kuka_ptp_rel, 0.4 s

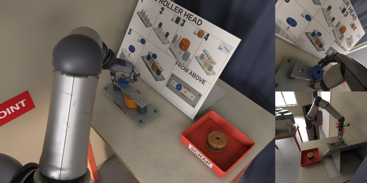R joints 144 0 20 96 -61 -58 114, 540 -130 86, 0 0 -100, 49 -87 0, 47, tips 13 9 105, 20 69 106, 5 68 105, -8 34 54. Torso joints 664. Base. Camera -60 -356 747, 64 19 -75, 28 -96 0

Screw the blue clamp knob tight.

PTP_REL {A1 3.18, A2 17.42, A3 -0.86, A4 8.79, A5 -16.23, A6 22.77, A7 -35.56}
